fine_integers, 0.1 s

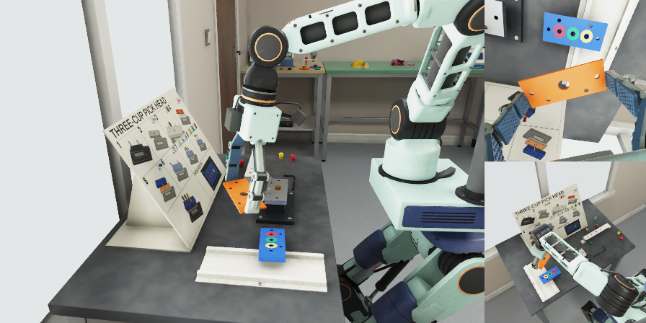R 453 280 986, 18 2 -98, -39 92 -5, 119. Camera 389 923 1314, 9 -92 -38, -100 -8 -2
45262,28042,98577,-6002,28935,-254,11874

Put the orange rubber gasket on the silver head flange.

43097,22577,98577,-3819,29259,-300,10891
